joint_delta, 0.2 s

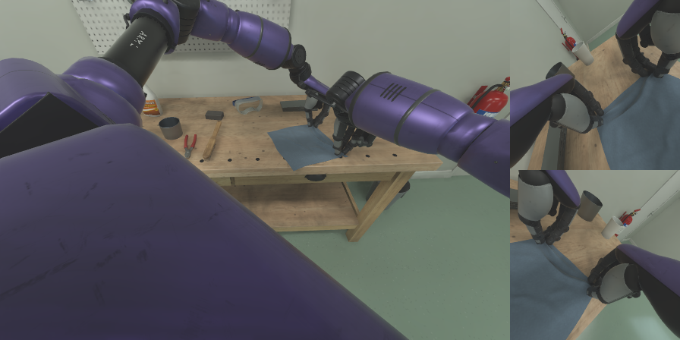R joints 93 -17 -96 53 -124 82 -91, 852 243 26, -2 2 -100, 97 -24 -2, 5, tips 27 69 218, 41 106 219, 11 94 219, -17 71 115, -38 69 104. L joints -64 141 41 71 138 -31 -28, 955 443 26, -3 1 -100, -83 55 3, 0, tips 27 -70 218, 41 -93 219, 11 -92 219, -17 -70 116, -37 -68 104. Torso joints 412. Camera 115 55 590, 50 48 -72, 68 -73 -1

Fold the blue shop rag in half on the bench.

R496496500490505500493497t500505500i501502500m500501500l500500500 L496502498497499498499500t500494500i501505500m500505500r500500500l500500500 T499
